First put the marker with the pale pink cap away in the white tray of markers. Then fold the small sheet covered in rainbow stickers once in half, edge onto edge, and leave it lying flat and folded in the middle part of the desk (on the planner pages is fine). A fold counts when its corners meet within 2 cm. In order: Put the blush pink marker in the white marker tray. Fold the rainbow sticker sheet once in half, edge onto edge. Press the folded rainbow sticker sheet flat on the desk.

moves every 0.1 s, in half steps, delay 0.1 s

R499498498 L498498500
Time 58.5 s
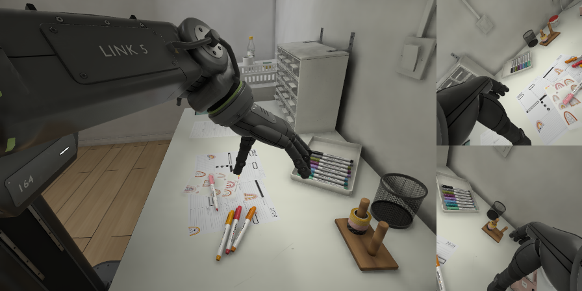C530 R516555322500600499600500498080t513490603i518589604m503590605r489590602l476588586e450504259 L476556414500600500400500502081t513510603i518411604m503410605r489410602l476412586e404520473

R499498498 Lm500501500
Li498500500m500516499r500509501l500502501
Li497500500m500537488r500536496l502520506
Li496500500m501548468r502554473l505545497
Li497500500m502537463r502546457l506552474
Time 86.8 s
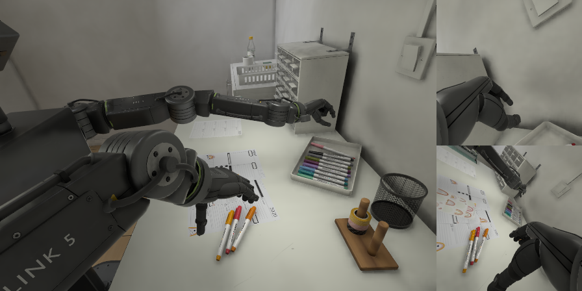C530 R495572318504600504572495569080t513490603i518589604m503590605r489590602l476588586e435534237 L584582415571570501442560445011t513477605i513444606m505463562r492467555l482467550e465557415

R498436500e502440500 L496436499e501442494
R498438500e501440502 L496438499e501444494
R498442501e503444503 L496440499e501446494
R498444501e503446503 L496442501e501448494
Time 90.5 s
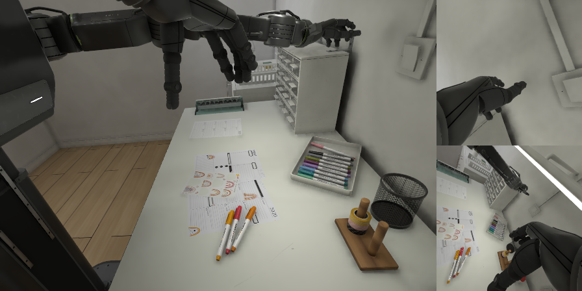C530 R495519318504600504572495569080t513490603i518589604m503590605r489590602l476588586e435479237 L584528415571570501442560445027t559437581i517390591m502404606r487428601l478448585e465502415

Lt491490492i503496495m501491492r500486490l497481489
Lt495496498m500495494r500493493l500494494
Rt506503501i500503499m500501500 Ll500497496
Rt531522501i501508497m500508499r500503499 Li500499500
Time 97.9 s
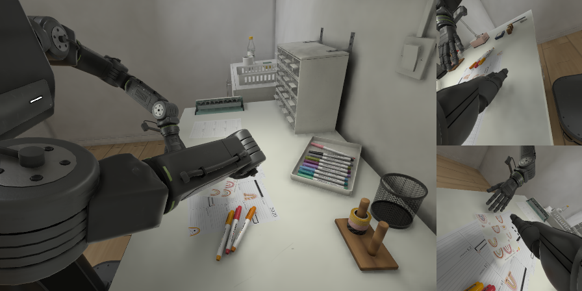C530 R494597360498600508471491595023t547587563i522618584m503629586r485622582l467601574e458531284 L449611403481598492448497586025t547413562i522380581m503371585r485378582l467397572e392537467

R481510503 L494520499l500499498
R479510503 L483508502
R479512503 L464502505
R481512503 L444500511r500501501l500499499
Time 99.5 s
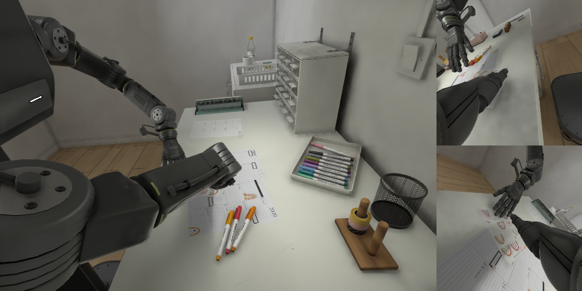C530 R483604363498600508471491595023t547587563i522618584m503629586r485622582l467601574e455535281 L446615404482598492448498586025t547413562i522380581m504372587r486379584l467397572e390537467

R481510503 L428504515m499498496r499500499l500499499
R481510503 L422502516r499500499
R481510503 L419502517m499498496r499500498l500499498
R481510503 L419502517m500498495r500500498
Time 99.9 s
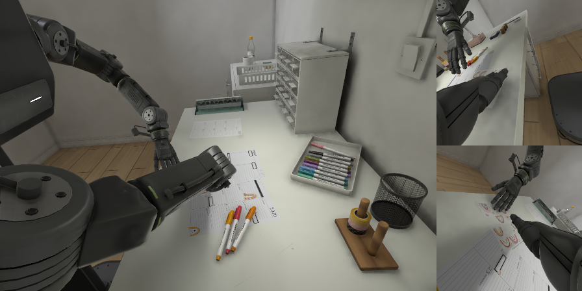C530 R480606364498600508471491595023t547587563i522618584m503629586r485622582l467601574e455536281 L437615406482598492448498585025t547413562i522380581m503371585r485378582l467396571e387530470

R481512503 L419502517m500498495r500500497
R481512503e500500502 L430500516501502502500m500498495r500500497l499499499
R479512501 L452494509r500499496l499499499
R481510501 L474486504m501502502r500499497
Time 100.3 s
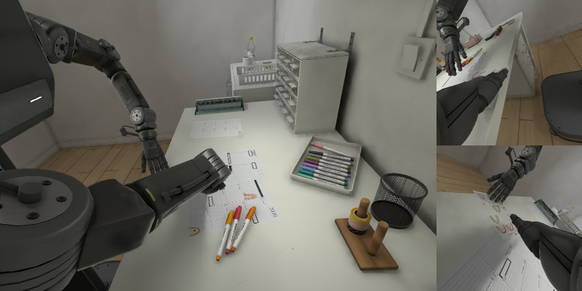C530 R478608364498600508471491595023t547587563i522618584m503629586r485622582l467601574e454537281 L425616409482598492448498585026t547413562i522380581m503369582r485378580l467397572e387521473

R479510501 L490476500m501504506r500498499l500499499
R481510501 L490476500498500500500r500498500
R483508502 L482486500492500492500r500502504
R487506503 L473498501487500484500m500499500
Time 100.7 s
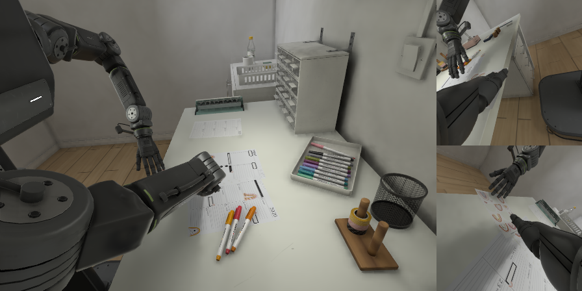C530 R475610365498600509471491595023t547587563i522618584m503629586r485622582l467601574e454537280 L422613410482598492449497586025t547413562i522380581m504372586r485375577l466396571e389516474

R487506501 L468510504484500480500
L473512508488500483500e453510497
L482508508493498488500r500500501
R496500499 L492502506
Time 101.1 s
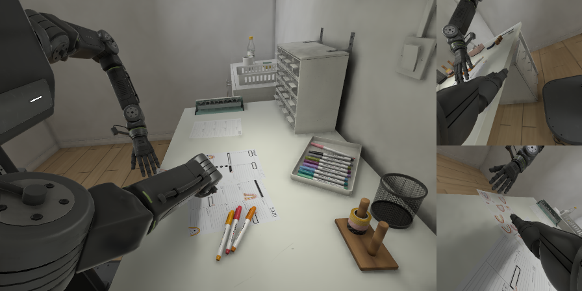C530 R473611365498600508471491595023t547587563i522618584m503629586r485622582l467601574e454538280 L418614410490598484449508586025t547413562i522380581m504371585r485378581l466396571e386515474

hold
hold
hold
hold
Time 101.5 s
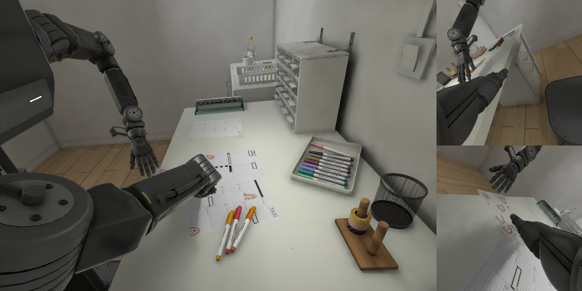C530 R473612365497600509471491595023t547587563i522618584m503629586r485622582l467601574e454538280 L418614411493598483449511585025t547413562i522380581m504371586r485378582l466396571e383515474

hold
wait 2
Le494504499
Le480508497
Le467514494
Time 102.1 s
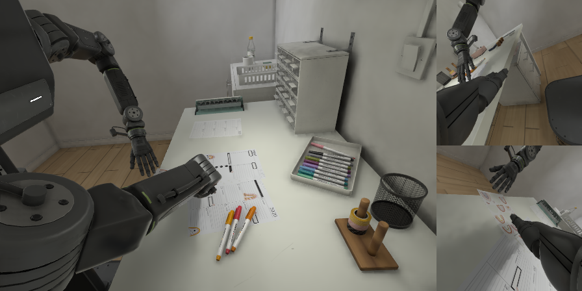C530 R473612365497600509471491595023t547587563i522618584m503629586r485622582l467601574e454538280 L418614411493598483449511585025t547413562i522380581m504371586r485378582l466396571e383515474

L499498498e459520490
R498498500500498500500 L510498492505498505500e506506500
R500498502 L522496487509492513500e552494507
R501500502500496500500 L537490484512488517500e568494507
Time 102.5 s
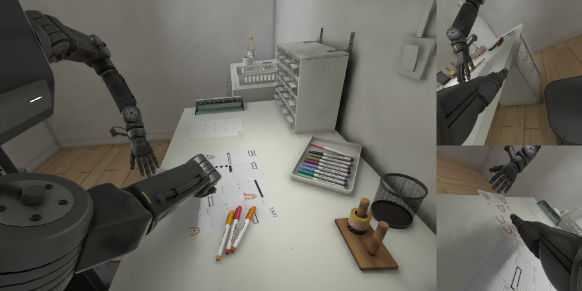C530 R473611365498600509471491595023t547587563i522618584m503629586r485622582l467601574e454538280 L418614410491598484448509585025t547413562i522380581m504371586r485378582l466396571e378518473

R501500502500496500500 L546488483514484520500e541508502
R501500502500496500500 L538498487513486516500e510528494
R499498504500496500500 L523514489510490509500e490540489
R499498504500496500500 L507520496
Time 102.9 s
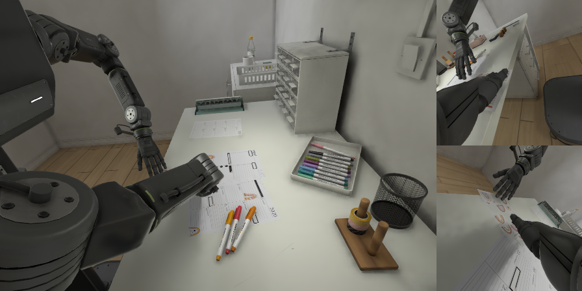C530 R473612366497600508469491595023t547587563i522618584m503629586r485622582l467601574e454538282 L424613408482598489442499582025t547413562i522380581m504371586r485378582l466396571e386518474

R499500504500496500500 L499516498
R501500504500496500500 L484508500
R501500502500496500500 L468504504
R501500504500496500500 L464498503m500502502
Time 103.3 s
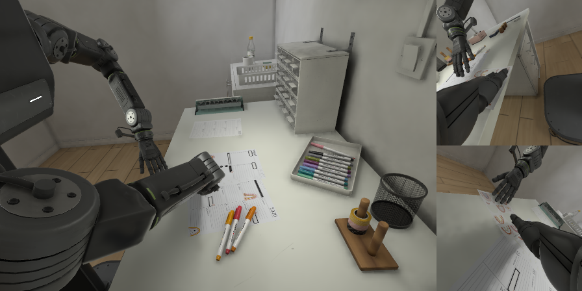C530 R474612367497600508467491594023t547587563i522618584m503629586r485622582l467601574e454538283 L424616408483598490441497581026t547413562i522380581m504369584r485377580l466396571e385522473

R499500504500496500500 L472494503
R499500504500496500500 L483484502m500503503r501502502
R501500502500496498500 L492476500
R501500502500496498500 L484482500494500490500
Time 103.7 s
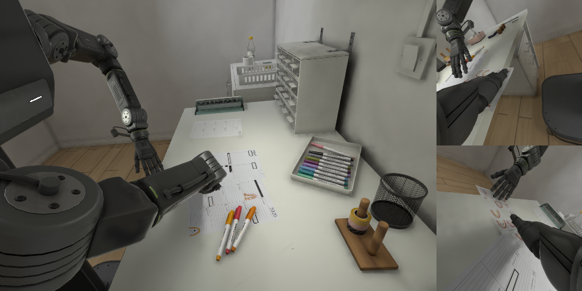C530 R474612368496600508465491593023t547587563i522618584m503629586r485622582l467601574e454539285 L420615409482598491441497581025t547413562i522380581m504372586r485378582l466396571e385518474

R501500502500496498500 L467496500485500478500m500499500
R500498502500496500500 L463506501484500475500
L471506501
L484502500494500490500
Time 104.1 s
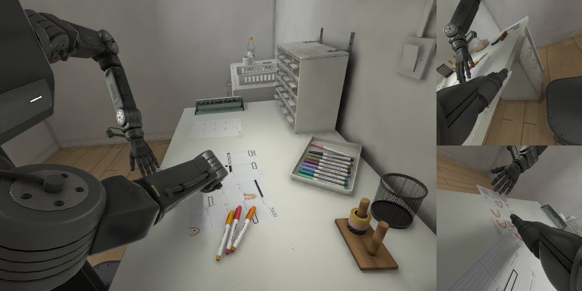C530 R474612368497600508463491592023t547587563i522618584m503629586r485622582l467601574e454539286 L417614409492598484441508580025t547413562i522380581m504371586r486379582l466396570e387514474

Lm500499498
hold
Lm500500499
hold
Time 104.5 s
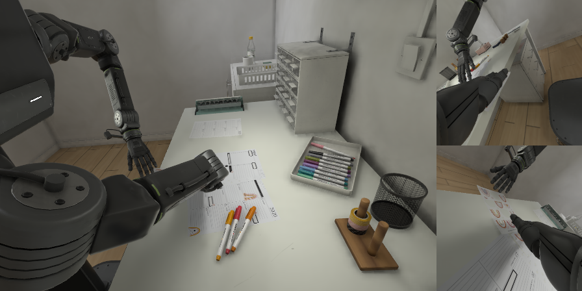C530 R474612368496600508462491592023t547587563i522618584m503629586r485622582l467601574e454539286 L416614409494598483441511580025t547413562i522380581m504370585r486379582l466396570e387514475

R494502499500502500500 L493498494495502503500m500501501
R487506495500504500500 L484498492490504508500
R482510491500508500500 L476496490485506511500
R480514491 L468496488480508516500
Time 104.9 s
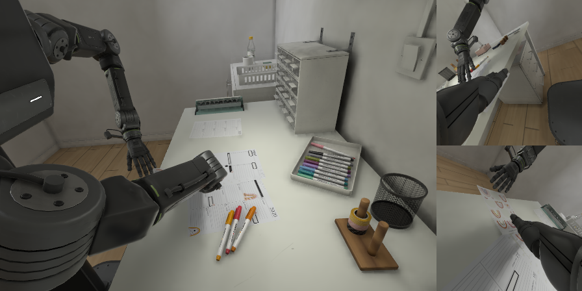C530 R473613368496600508463491593023t547587563i522618584m503629586r485622582l467601574e454539286 L415614408492598480442512581025t547413562i522380581m504371585r486379582l466396570e389514475

R485520494 L458498485474510520500
R491526496 L448504485472510520500
R497528497500502500500 L436516490478508507500
R497524497 L439530497485504492500
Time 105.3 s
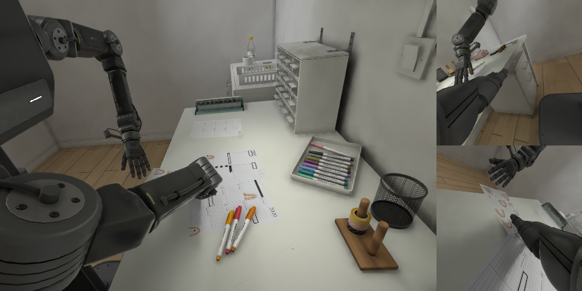C530 R471616367497600508466491594023t547587563i522618584m503629586r485622582l467601574e453541284 L409614406483593468445518581025t547413562i522380581m504371585r486379582l466396570e391515474

R496516499 L454542501
L479550501
R498502500 L509550496
Ri500502497m501500501 L533540492
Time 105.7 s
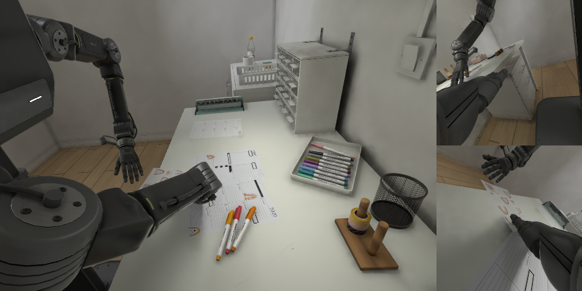C530 R471618367497600508466491594024t547587563i522619584m503629585r485622582l467601574e451543285 L402621406487592463446524581025t547413562i522380581m504371586r486379582l466396570e388520473

Ri500501498 L554522489
Ri500501498 L557502487
Ri500501497m500499501 L544480490
Ri500501497m500500499 L526462494
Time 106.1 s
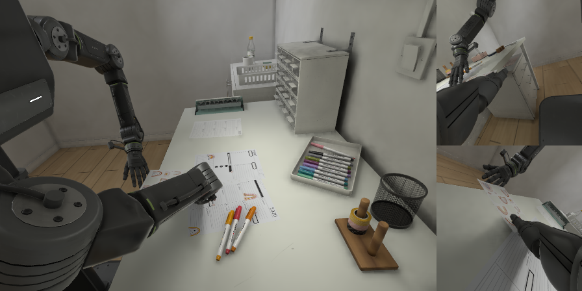C530 R471619367496600508466491594024t547587563i522619584m504630585r485622582l467601574e451543285 L410624404486592464446524581025t547413562i522380581m504371586r486379582l466396570e390526472

Ri500502496 L515450498
Ri500501498 L516440496
Ri500500499 L524432494
Rm500501498 L535426492
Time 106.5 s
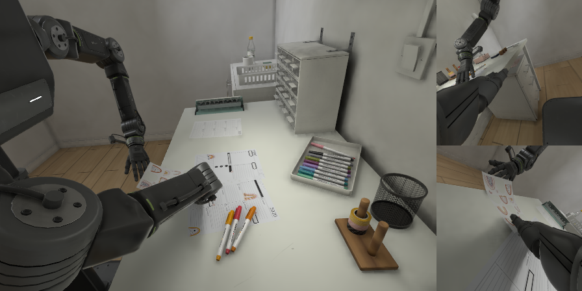C530 R471618367496600509466491594024t547587563i522619584m504629585r485622582l467602574e451543285 L413617404487592464446524581025t547413562i522380581m504371586r486379582l466396570e391521473

L544426490
Rm499501497 L550428488
Ri500501498m499501497 L559436486
Ri500501497m499501496 L567448486
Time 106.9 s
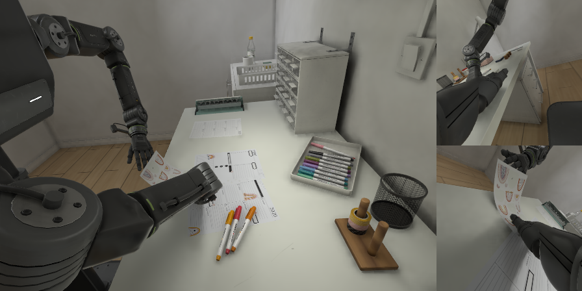C530 R471618367496600509466491594024t547587563i522618584m504629586r485622582l467602574e451543285 L420606403487592464446524581025t547413562i522380581m504371586r486379582l466396571e393512475

Ri500502496m500502495 L576470486
Ri501503495m500502495 L576494486
Ri501502497m500499501l500502497 L569522486
Ri500500501m500498504 L557540487
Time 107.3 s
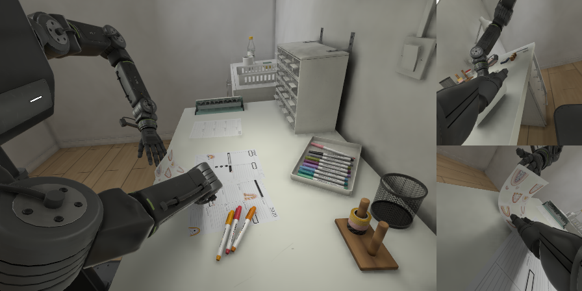C530 R471619367497600508466491594026t547587563i522621580m504631581r485622582l467602573e451543285 L432601401486592464447524581025t547413562i522380581m504371586r486379582l466396570e395512475

Ri500499502 L540552489
Rm500498503 L522550493
Rm500499502 L510536494
hold
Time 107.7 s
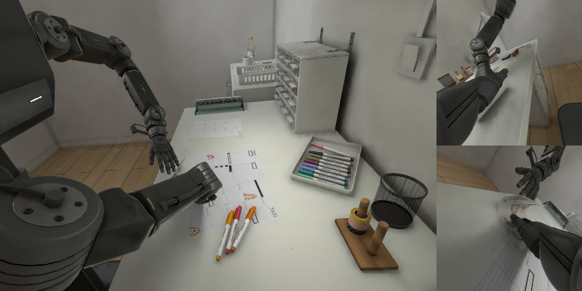C530 R471619367497600508466491594025t547587563i523620582m504630584r485622582l467602573e451543285 L438609399486592464446524581025t547413562i522380581m504371586r486379582l466396570e398521472

L500506498
Rm500498502
hold
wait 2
R499502498501504488500
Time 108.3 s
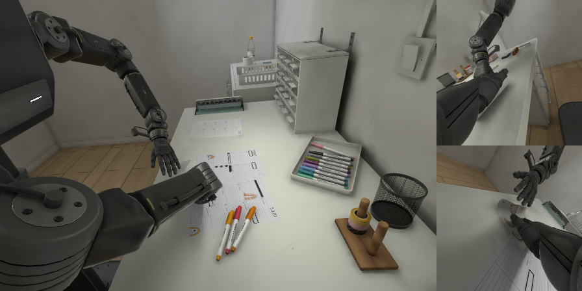C530 R471619367497600508466491594025t547587563i523620582m503629585r485622582l467602573e451543285 L438611399487592464446524581025t547413562i522380581m504371586r486379582l466396570e399523472

R497502495503506478500m501498503e507486479 L500498498500498498500
R497502495503506478500 L511496490499490496500
L523494483499482496500
Rm500496504 L534490478499478496500
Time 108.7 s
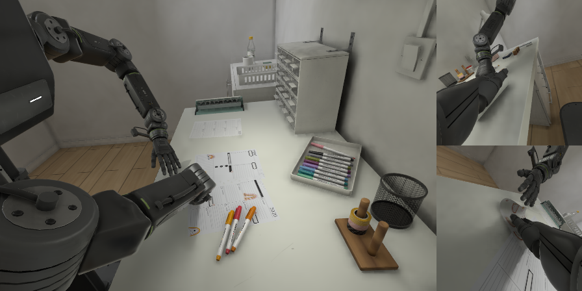C530 R471619367506599510468492594026t547587563i523621581m504631584r485622582l467602573e452542283 L439610399489592463445525579025t547413562i522380581m504371586r486379582l466396570e398523472

L538490479499476498500
Rm500496504 L529490483500482498500
Rm500496505
Rm500495505
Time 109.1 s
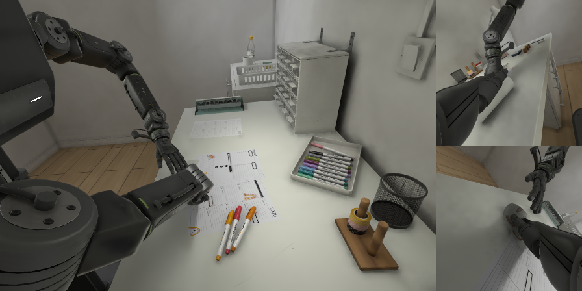C530 R471619367507599511468492595025t547587563i523620581m504630584r485622582l467602573e452541282 L445609396494592462436526573025t547413562i522380581m504371586r486379582l466396570e399525471

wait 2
Rm500495505
Rm500496505
R500498498499498496500
R504490499499496489500
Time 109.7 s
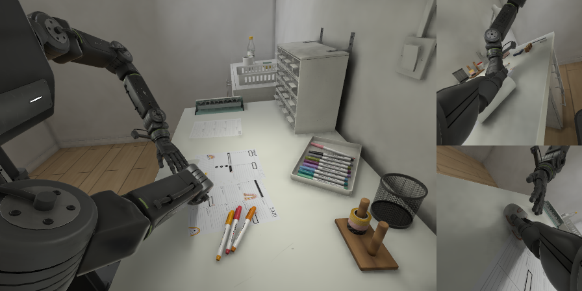C530 R471619367507599511468492595025t547587563i523620581m504629585r485622582l467603573e452541282 L445609395495592462435526572025t547413562i522380581m504371586r486379582l466396570e399525471

R514482501500490482500m500495506
R538480503501482478500l500501499
R562482507502476474500m500497503
R578486517504472476500m500501498
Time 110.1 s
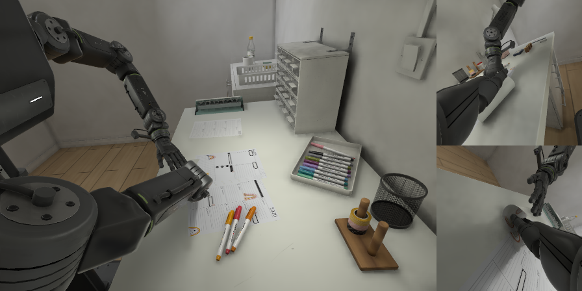C530 R474617367514598511464494593023t547587563i523620582m504626589r485622582l467603572e453539282 L445609395495592462435526572025t547413562i522380581m504371586r486379582l466396570e399525471

R580490526503470478500m500504496l499501498
R570494534502472482500m500504496
R553498534501474488500
R531508526l500501499
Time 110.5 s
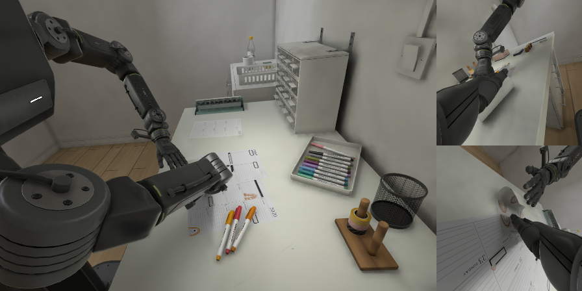C530 R486615371523596516449498586024t547587563i523620582m504628587r485622582l466603572e453541290 L445609395495592462435526572025t547413562i522380581m504371586r486379582l466396570e399525471

R513514514m500500499 L500498498
L512496495500496500500
R498508500l500501498 L521496491500494500500
R499504498 L528498488500492500500
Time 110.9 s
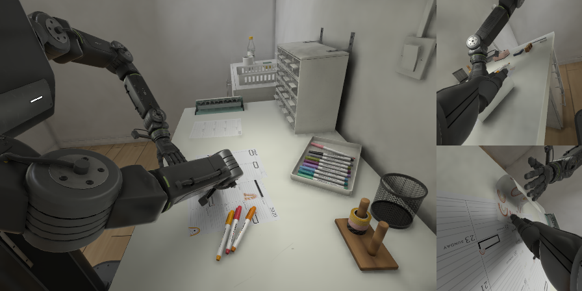C530 R490617375524595518443499582024t547587563i522621581m504628586r485622582l466604571e452543298 L446609395495592462435526572025t547413562i522380581m504371586r486379582l466396570e399525471

R499502498499500498500 L527498490500492498500
Rl500501499
L509498496
Rl500501499 L503500497500498500500
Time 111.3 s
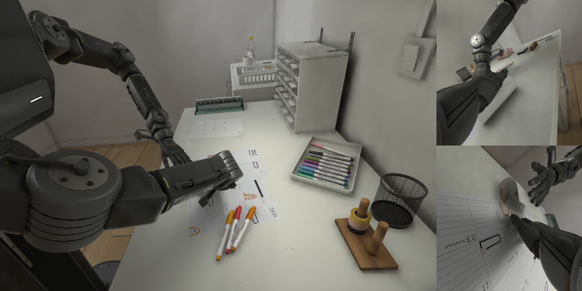C530 R490617375525595518443499582025t547587563i522622580m503629585r485622582l467603573e452543298 L450609394496592462432526569025t547413562i522380581m504371586r486379582l466396570e401526470

Ri501498503l500501498
hold
Ri502497503
Rl499501499 L498498500
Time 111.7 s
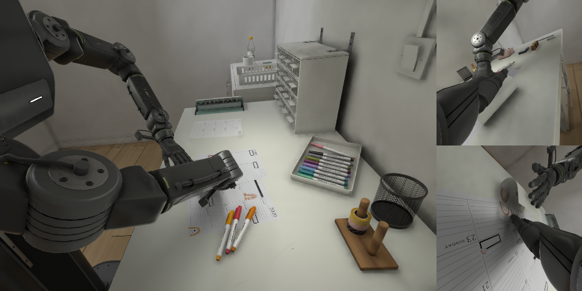C530 R490617375525595518443499582025t547587563i522622580m503629585r485622582l467603572e452543298 L451609394497592462432526568025t547413562i522380581m504371586r486379582l466396570e402527470

Ri502497504
Ri502497504
Ri502496504l500501498
Ri502497504
R498500500i502496504
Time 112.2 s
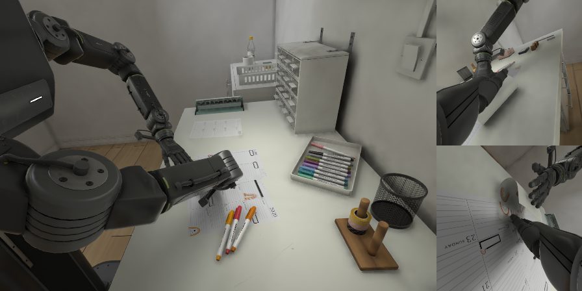C530 R490617375525595518443499582025t547587563i522622580m504629585r485622582l466604571e452543298 L451609394497592462432526568025t547413562i522380581m504371586r486379582l466396570e401527470

R500490498l500501499
R500480500l500501499
R507480506i502496504
R511486515i500499501l500501498
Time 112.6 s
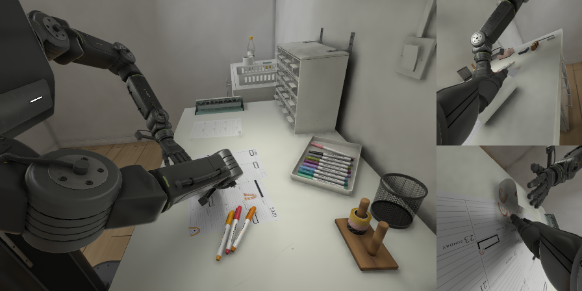C530 R491616375525595518443500582024t547587563i523619583m504629585r485622582l467603572e452542298 L450609394497592462432526568025t547413562i522380581m504371586r486379582l466396570e401527470

R512494519i499502498 L502498499
R512502519 L505500497
R507512512l500501499 L509500496
R503518505i499501499 L510504494
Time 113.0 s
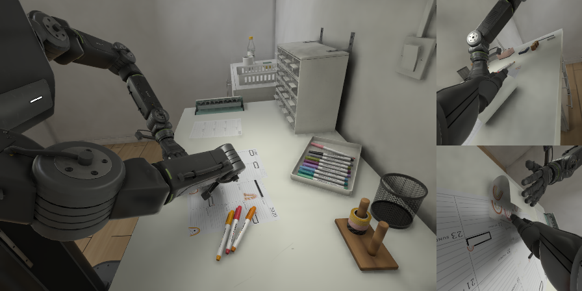C530 R492615377525595517443500582024t547587563i523619583m504629585r485622582l467603572e452542302 L451609394497592462432526569025t547413562i522380581m504371586r486379582l466396570e402527470

R498516500 L508516494500500494500
Rl499501498 L505530495501498488500
L503542497500496484500
L501548496500496482500
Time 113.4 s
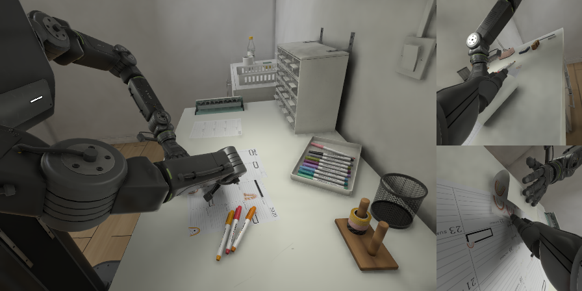C530 R493617378525595518443500582025t547587563i521622580m503629585r485622582l467604571e451543305 L453611393499592462432528568025t547413562i522380581m504371586r486379582l466396570e402529469

Ri502498502l500501499 L500552498500494482500
Rl500501499 L500552498500494482500
Ri502498503m501500501 L500548498500494482500
Ri502497503l500501498 L500542498501496486500
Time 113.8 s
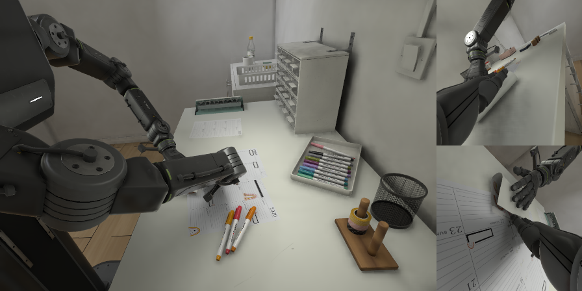C530 R493617378525595518443499582025t547587563i521622580m503629585r485622582l466604571e451543305 L454619393508592461434534567025t547413562i522380581m504371586r486379582l466396570e394540465

Ri503497504 L499530498500496490500
hold
R500494498i503496504l500501499
R503488497l500501499 Lr499500501
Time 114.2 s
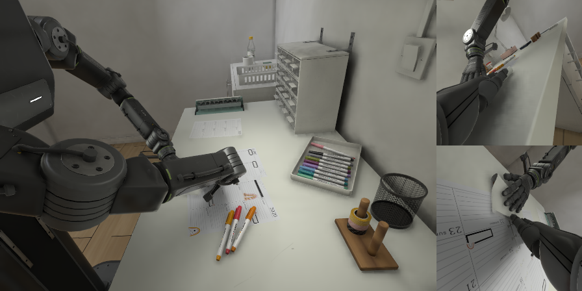C530 R493617378525595518443499582026t547587563i522622580m504629585r485622582l467603572e451543305 L454624392515591461435539565025t547413562i522380581m504371586r486378581l466396570e389546461

R511482488498504501500 Lr499501501
R520478476495508505500l500501498e515478491
R527468457493514513500i499500500 L498500500502500500500r499502502
R527464443494518517500i498502498 Ll500501500
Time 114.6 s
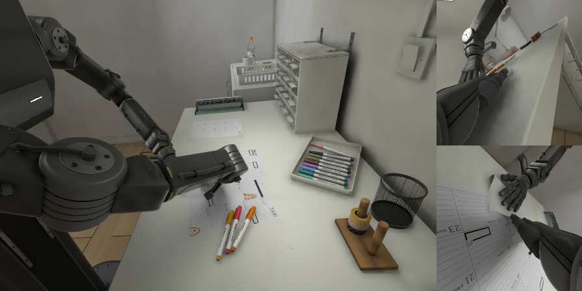C530 R494615377524596517444500583023t547587563i524618584m504629586r485622582l467604571e452541304 L454624392516591461435539565025t547413562i522380581m504371585r486377581l466395570e388547461

R519468449496516516500l499501499
R508480467498510510500 Ll500502501
Lr499502503l500503502
Lr499503503
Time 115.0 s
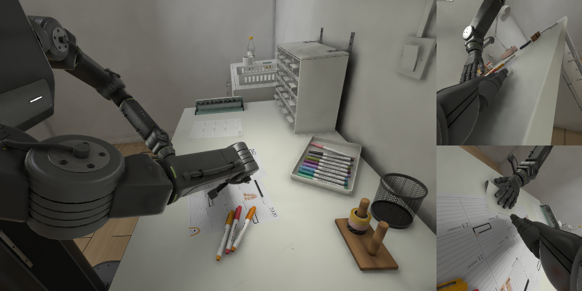C530 R498611370518598512451498587024t547587563i523620582m504629586r485622582l466604571e455538299 L454624392516591462435539566025t547413562i522380581m504371585r485377581l466396570e388547461

R499498498 Ll500503503
Ll500503504
Rl500500499 Lr500503503
R487498486500504502500 Ll500503504
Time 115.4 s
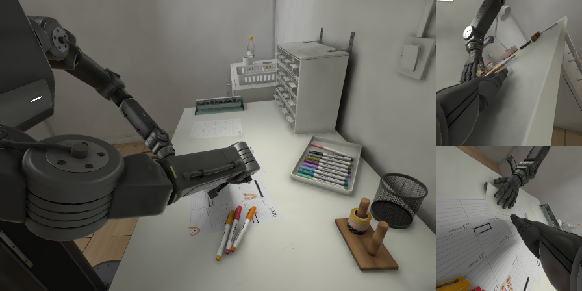C530 R498610369517598512452498588024t547587563i523620582m504629586r485622582l466604571e455538298 L454624393516591462435539566025t547413562i522380581m504371585r485378581l467397571e388547461

R459498459500518506500 L499502498
R429496429501532513500l500501499e496490361 Ll499502503
R405496410504542516500l500501499e487482336 Lr500502503
R390496413506546518500e481474347
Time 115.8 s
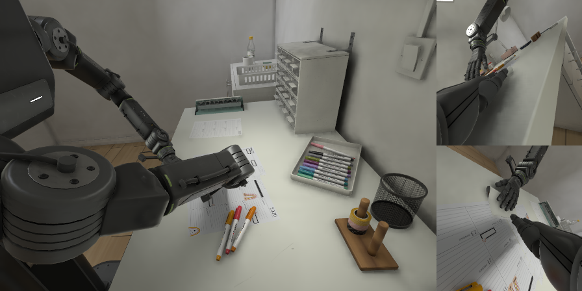C530 R494610365516598510458498591024t547587563i523620582m504629586r485622582l466603572e455538289 L454624393517591462435539565025t547413562i522380581m504371585r485378582l467397571e388547461

R386498430508548518500l500501498e480468375
R384502452508548518500e484464407
R382504468508548518500e483474428
R381506483508548518500l500501499e459518434
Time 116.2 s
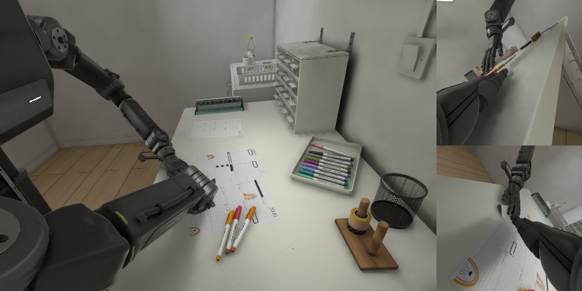C530 R477610353511599509483493598024t547587563i522620582m504629586r485622582l466603572e452533267 L454624392517591462435539565025t547413562i522380581m504371585r485378582l466397572e388547461

R383508498510548517500l500501499
R390510512507550512500
R403516525505552505500l500501498 Ll499502502
R422522530502548500500
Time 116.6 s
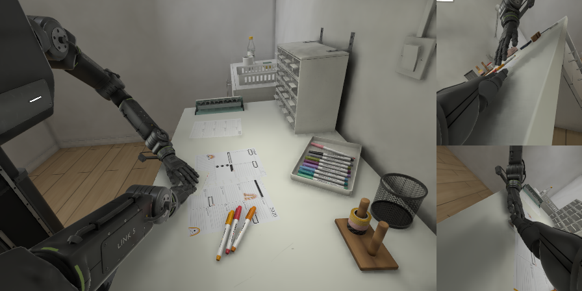C530 R459612352504599511509489599024t547587563i522620582m504629586r485622582l467604571e443540258 L454624392517591462435539565025t547413562i522380581m504371585r485378582l466397572e388547461

R449528524502536499500m499500500
R469532515l500501499 Lr501502502l500502502
R480536507500508498500
R485532502
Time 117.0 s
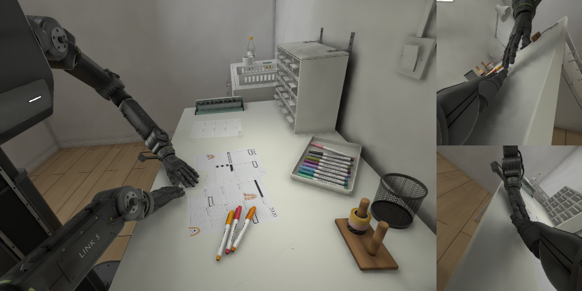C530 R449616356506599511530488595024t547587563i522620582m504629586r485622582l467603572e429555258 L454624392517591462435539565025t547413562i522380581m504371585r485378582l466397572e388547460

R489520501l499501498
R492510500m501499500 L498498500
Rm502498502 L498488500
Rm503497503l500501499 L496476507503502503500
